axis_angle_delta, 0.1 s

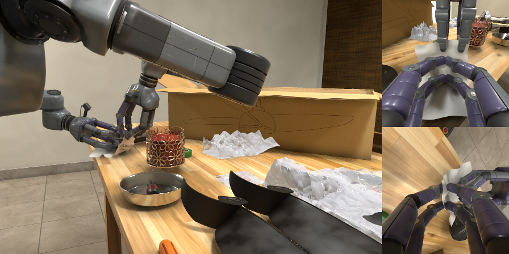R 514 -64 81, -2 38 -93, -2 93 38, 0, tips 22 -6 178, 22 11 177, -22 7 178, -22 -9 178. L 522 4 48, 11 -96 -26, -99 -11 0, 0, tips 22 5 176, 22 -8 177, -22 -6 177, -22 7 177. Camera -379 -660 296, 91 38 -18, 39 -92 0

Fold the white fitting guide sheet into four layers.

right position: 0.0 0.0 0.0; thumb: 0.0 2.6 -1.4; index: 0.0 -3.4 -1.9; middle: 0.0 -3.6 -2.1; ring: 0.0 3.4 -2.0
left position: 0.0 -0.2 -0.5; rotation: 0.81 -0.26 0.53 0.1; thumb: 0.0 -2.2 -1.2; index: 0.0 3.3 -1.9; middle: 0.0 3.3 -1.9; ring: 0.0 -3.3 -1.9
